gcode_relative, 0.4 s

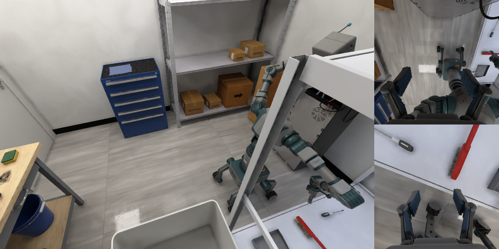R 299 -422 415, 9 -25 -96, -91 -42 3, 68. L 499 235 1086, 0 0 -100, 0 -100 0, 96. Base. Camera -793 -703 1785, 19 72 -67, 96 -29 -3

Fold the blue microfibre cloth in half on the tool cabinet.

T1 G91 G1 X34.6 Y57.6 Z71.0 A1.3 B1.1 C11.8 S35.9
